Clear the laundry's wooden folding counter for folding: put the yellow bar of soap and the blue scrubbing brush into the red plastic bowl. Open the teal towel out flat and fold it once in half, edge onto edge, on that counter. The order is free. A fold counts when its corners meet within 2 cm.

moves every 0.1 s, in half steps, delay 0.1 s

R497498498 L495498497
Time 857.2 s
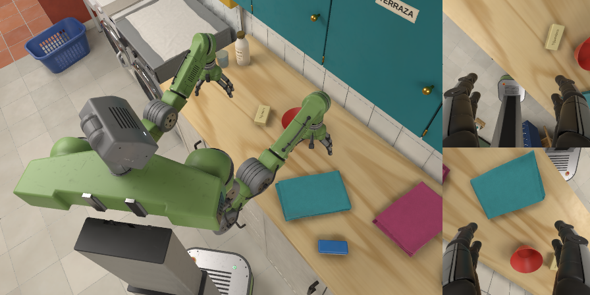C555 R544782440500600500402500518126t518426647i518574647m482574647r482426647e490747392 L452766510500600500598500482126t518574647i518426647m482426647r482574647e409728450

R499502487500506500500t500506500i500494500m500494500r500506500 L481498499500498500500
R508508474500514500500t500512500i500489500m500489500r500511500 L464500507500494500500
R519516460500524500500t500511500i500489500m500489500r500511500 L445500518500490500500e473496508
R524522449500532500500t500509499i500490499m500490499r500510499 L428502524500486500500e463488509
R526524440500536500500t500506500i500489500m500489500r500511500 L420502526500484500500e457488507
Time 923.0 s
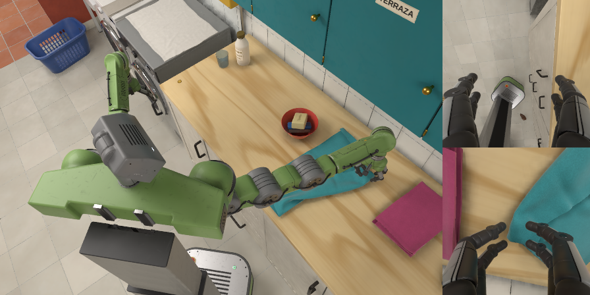C555 R605826431502600500420501560032t518476646i518524646m482524646r482476647e533759399 L359785520500600500590500545126t518574647i518426647m482426647r482574647e361747446

R496450499e501452503 L498452499e502454504
R496456499e501454503 L498458499e501458503
R497456498e501454503 L497458498e501460503
R497458498e502454501 L497458498e501460503
R495458497e502456501 L497460498e501462503
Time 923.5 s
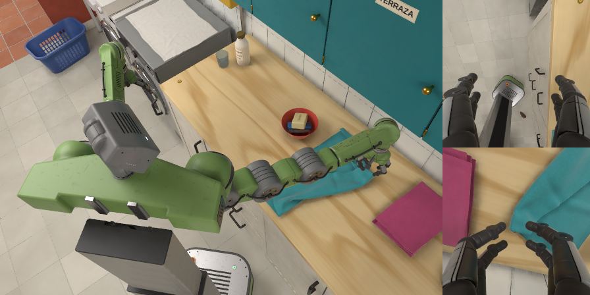C555 R605814431502600500420501560032t518476646i518524646m482524646r482476647e533747399 L359773520500600500590500545126t518574647i518426647m482426647r482574647e361735447

R495460497e499456502 L498464496e501464503
R495468497e501456503 L498472496e501470503
L497484498
R497494498 L497496498
hold
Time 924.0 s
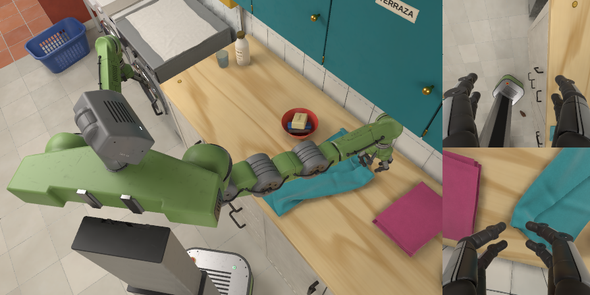C555 R605806431502600500420501560032t518476646i518524646m482524646r482476647e533737399 L359765520500600500589500545126t518574647i518426647m482426647r482574647e361727446

hold
hold
R471500497500508500500t500501500i500498500m500499500r500502500
R442504497500516500500t500503500i500496500m500496500r500505500
R415510498500524500500
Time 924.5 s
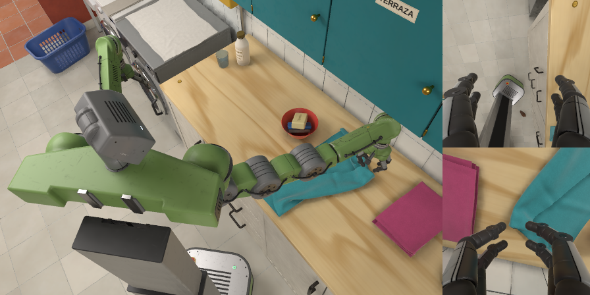C555 R604806431502600500422501562031t518476646i518523646m482524646r482476647e532741399 L359765520500600500589500545126t518574647i518426647m482426647r482574647e361727446

R403510498502528501500t500503500m500496500
R393514498501532503500i500495499m500496499r500505499
R390514499501534503500i500499500m500499500r500501500
R390514499501534503500t500501500i500497499m500498500r500503499
R393516498498532503500t500505499i500493498m500493498r500507498
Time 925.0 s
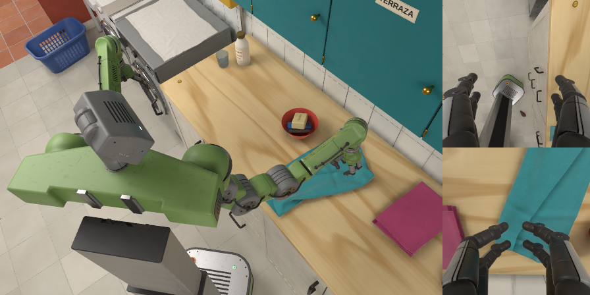C555 R579809431503600501440501580022t518480646i518518646m482519646r482482646e511764394 L359765520500600500589500545126t518574647i518426647m482426647r482574647e361727446

R392516500498532503500t500500501i500499500m500499500r500501500
R392514500499534504500i500504501m500502501r500496501
R390514499501534503500
R390516499501534503500
R390516499499532504500
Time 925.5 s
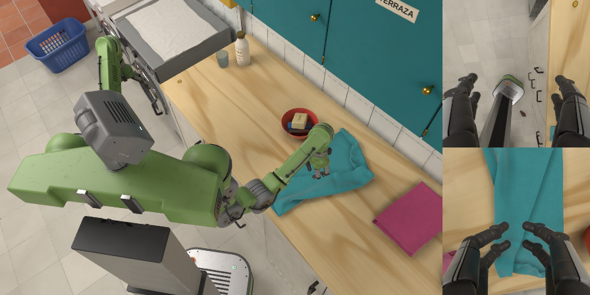C555 R548814431502600501470500595022t518481647i518519646m482518646r482481646e490776388 L359765520500600500590500545126t518574647i518426647m482426647r482574647e361727446

R392516500499532504500
R399522500499528502500
R406530500499522502500
R419534499501514503500
R435534497501508503500
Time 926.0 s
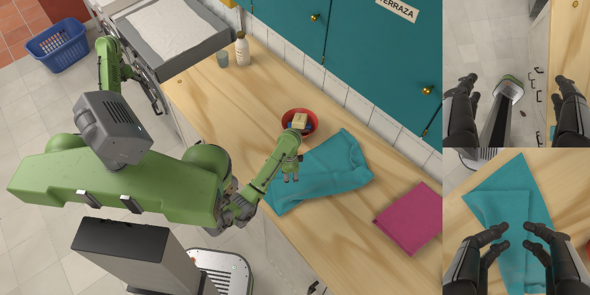C555 R522820432502600500494500600023t518480647i518520646m482519646r482481646e473783380 L359765520500600500590500545126t518574647i518426647m482426647r482574647e361727447

R455526499
R472518498
R487508498
hold
R499500497
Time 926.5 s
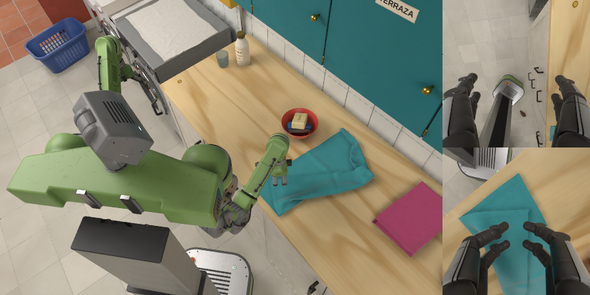C555 R513825432501600500496500600023t518480647i518520646m482519646r482481646e467787375 L359765520500600500590500545126t518574647i518426647m482426647r482574647e361727447

Re497470498
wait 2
R496520499500498500500
R490542501500496500500
R488554499500496500500
R491552499500496500500
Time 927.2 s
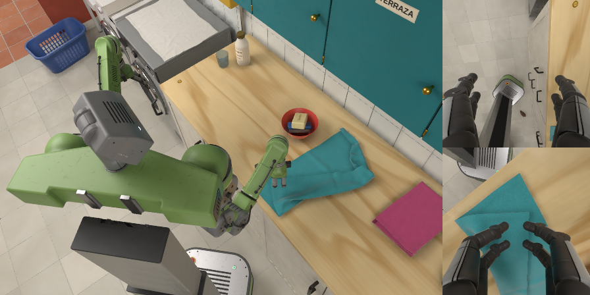C555 R512829432500600500494500600023t518480647i518520646m482519646r482481646e466789374 L359765520500600500589500545126t518574647i518426647m482426647r482574647e361727447

R494540498
R497524498
hold
R499502497
Rm500501500
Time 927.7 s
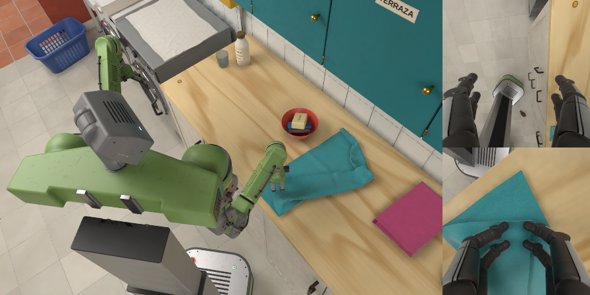C555 R511838432500600499493501600023t518480647i518520646m482519646r482481646e464790372 L359765520500600500590500545126t518574647i518426647m482426647r482574647e361727447

hold
Rt500503499i500498500m500498500r500502500
Rt500506499i500496500m500496500r500504500
Rt500505500r500504500
Rt500504500i500496500m500496500r500504500
Rt500504500i500496500m500496500r500505500
Rt500505500i500496500m500496500
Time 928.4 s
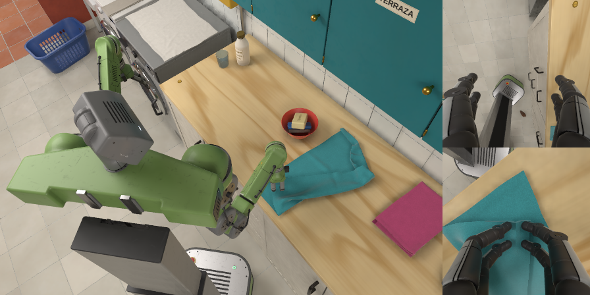C555 R511838432500600500493500600015t518485646i518517646m482516646r482484646e464790372 L359765520500600500590500545126t518574647i518426647m482426647r482574647e361727447

Ri500496500m500495500r500505500
Rt500505500i500495500m500495500r500505500
Rt500505500i500495500m500495500r500505500
Rt500505500i500495500m500495500r500506500
Rt500506500i500494500m500494500r500506500
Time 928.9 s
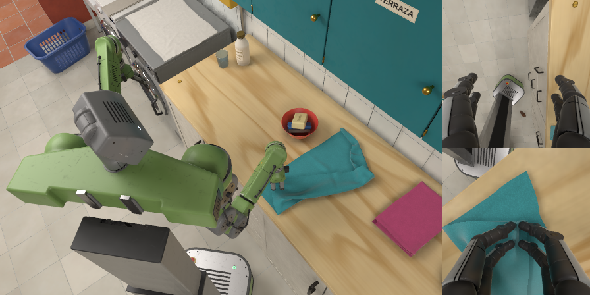C555 R511838432500600500493500600003t518492647i518511647m482510647r482490647e464790372 L359765520500600500590500545126t518574647i518426647m482426647r482574647e361727447

Rt500506499i500493499m500493499r500507499
Rt500502499i500497499m500492499r500508499
Rt500505498i500494498m500494498r500506498
Rt500509496i500489495m500489495r500511495
Rt500512495i500485494m500485493r500515493
hold
Ri500485494
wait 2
R504488491500498500500
R508474484500496500500
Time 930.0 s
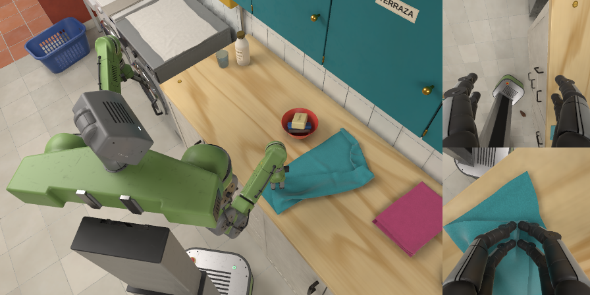C555 R511838432500600500492500600001t518494648i518511648m482509648r482492648e464790372 L359765520500600500589500545126t518574647i518426647m482426647r482574647e361727447

R512460479500494500500
R514454476500494500500r500514493
R512454475500494500500
R511460476500494500500
R508470484
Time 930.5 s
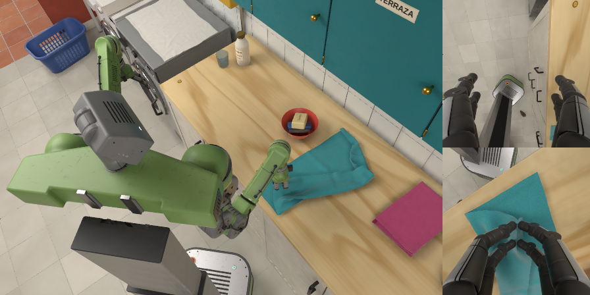C555 R514827426501600500487500599001t519494648i518511648m482508648r482492648e464789371 L359765520500600500589500545126t518574647i518426647m482426647r482574647e361727447

R505480489499498502500
hold
hold
R501500498
hold
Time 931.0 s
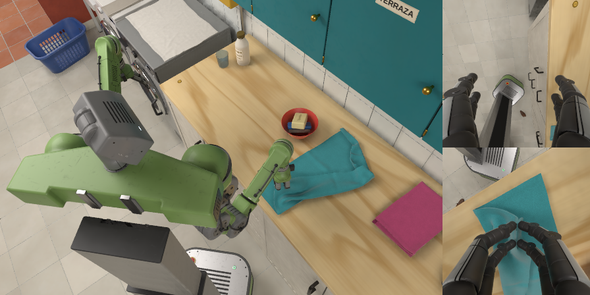C555 R515824425500600500486500599001t519494648i518511648m482508648r482492648e465787372 L359765520500600500590500545126t518574647i518426647m482426647r482574647e361727447

hold
hold
R501500498
R502500497
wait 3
R512488479501494498500
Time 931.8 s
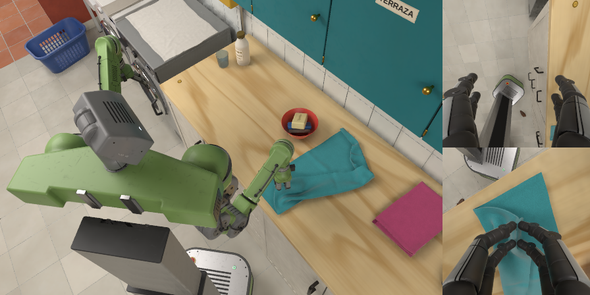C555 R515824424500600500486500599001t519494648i518511648m482508648r482492648e465787372 L359765520500600500590500545126t518574647i518426647m482426647r482574647e361727447

R526476457500490500500
R535470437500486500500
R539472423500482500500
R541480414498482499500
R540488409498482499500
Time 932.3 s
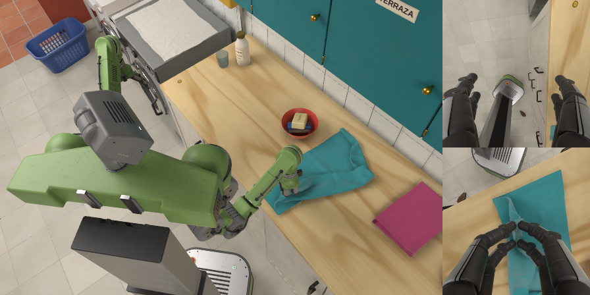C555 R522819413500600501476499597001t519494648i518511648m482508648r482492648e464784369 L359765520500600500589500545126t518574647i518426647m482426647r482574647e361727447

R537502405498480499500
R534512402498480499500
R527524405498480499500
R522534409498482499500
R517540417498482499500
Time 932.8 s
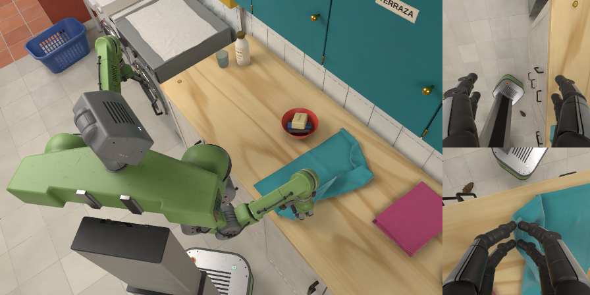C555 R531819391500600501461499592001t519494648i518511648m482508648r482492648e461782367 L359765520500600500590500545126t518574647i518426647m482426647r482574647e361727447

R513542427498484499500
R510540442498486499500
R509534458498490499500
R504524472498494499500
R503514481498496499500
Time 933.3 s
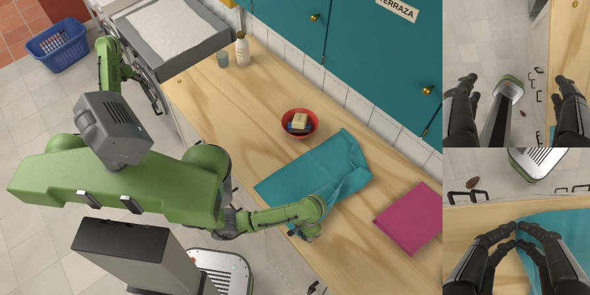C555 R535830371500600501447499585001t519494648i518511648m482508648r482492648e460785367 L359765520500600500589500545126t518574647i518426647m482426647r482574647e361727447

hold
R501502496
hold
hold
hold
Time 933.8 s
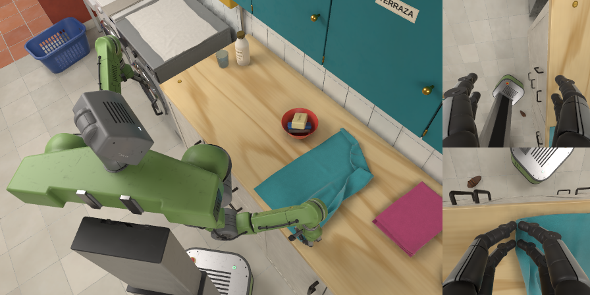C555 R535833369500600500446500584001t519494648i518511648m482508648r482492648e460785367 L359765520500600500590500545126t518574647i518426647m482426647r482574647e361727447

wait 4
Rt499508496i500488494m500489494r500511494
Rt499498498i500498497m500499497r500501497
Rt500486499i500509499m500511499r500489499
Rt500483499i500513499m500515499r500485499
Rt500486500i500513500m500515500r500485500
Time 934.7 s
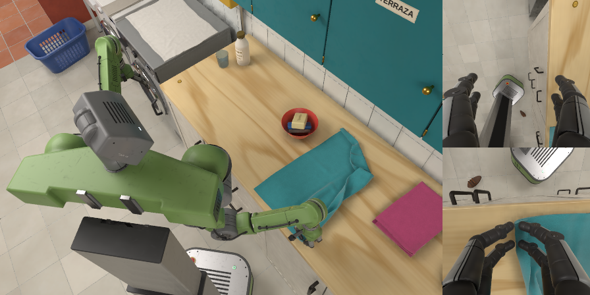C555 R535832369500600500446500584013t519486647i518514646m482513646r482487646e460785367 L359765520500600500590500545126t518574647i518426647m482426647r482574647e361727447

Ri500507500m500508500r500492500
Rt500498500
hold
hold
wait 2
R508482503
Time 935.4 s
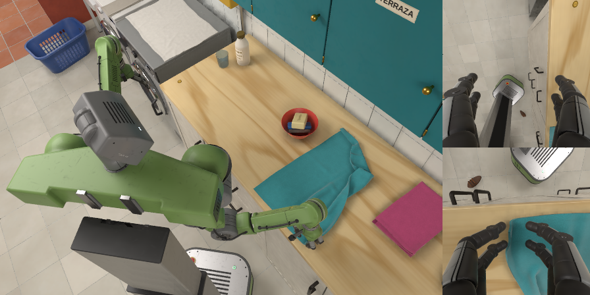C555 R535832369500600500446500584032t519476647i518524646m482524646r482476646e460785367 L359765520500600500590500545126t518574647i518426647m482426647r482574647e361727447

R518464509
R530452520
R539446531t500503500i500498500m500497500r500502500
R552444544t500502500
R560448554t500505499i500492498m500492498r500508498
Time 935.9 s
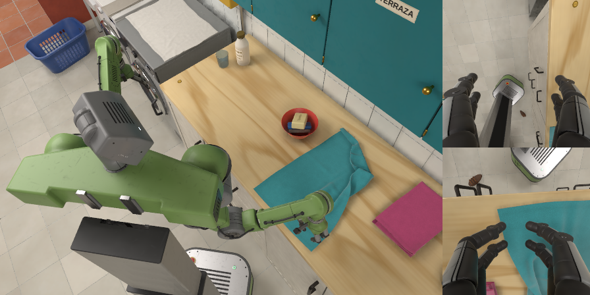C555 R541823373500600500446500584031t519476647i518523646m482523646r482476646e467782368 L359765520500600500590500545126t518574647i518426647m482426647r482574647e361727447

R563450561t500503500i500497500m500497500r500503500
R565452565t500503499i500496499m500496499r500504499
R565454568t500500501i500501501m500501501r500499501
R567458569
R566460571
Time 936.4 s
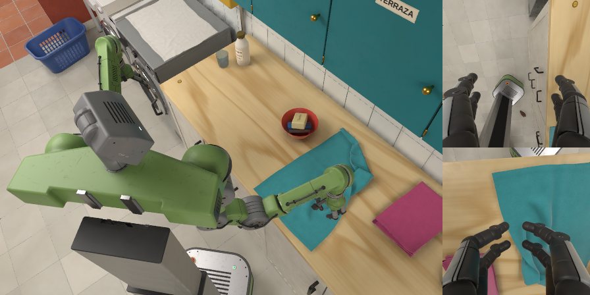C555 R558811390500600500446500584021t519481646i518518646m482518646r482482646e488774374 L359765520500600500590500545126t518574647i518426647m482426647r482574647e361727447

R566462571
R567462569
R567466569
R567470569
R567476569
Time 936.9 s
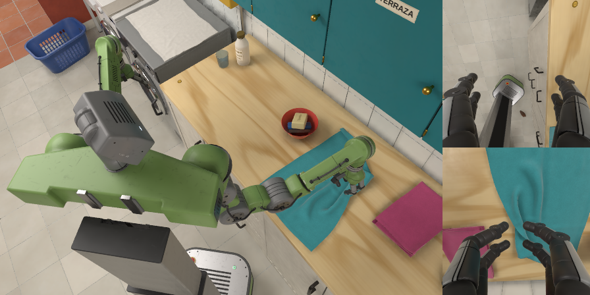C555 R574802407499600499446500584023t519480647i518519646m482519646r482481646e508764384 L359765520500600500590500545126t518574647i518426647m482426647r482574647e361727447

R565484568
R564488567
R558492561
R552494552
R536496536
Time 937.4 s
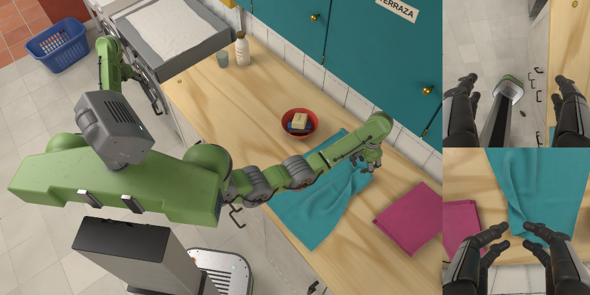C555 R594798428499600499446500584023t519480647i518519646m482519646r482481646e526750396 L359765520500600500590500545126t518574647i518426647m482426647r482574647e361727446

R523496523
R509498508
hold
hold
hold
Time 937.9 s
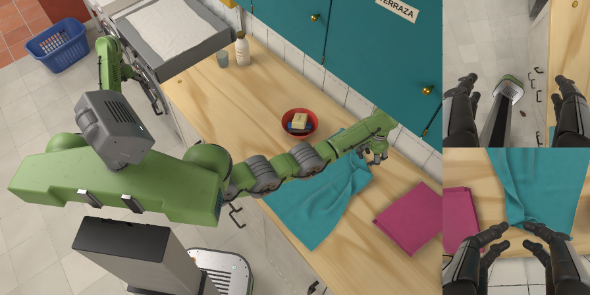C555 R600797434500600500446500584023t519480647i518519646m482519646r482481646e531742400 L359765520500600500589500545126t518574647i518426647m482426647r482574647e361727446

hold
hold
hold
R494496498
hold
hold
